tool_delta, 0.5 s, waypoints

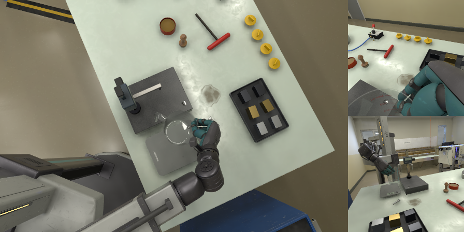R 71 832 97, -53 74 43, 78 22 59, 0, tips 16 43 121, 22 56 121, 4 55 123, -12 50 118, -28 56 107. Camera 1033, 0 99 15, 100 0 0

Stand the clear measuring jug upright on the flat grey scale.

R446454530516496485500t502530482i498484494m502485492r500499499l500500500
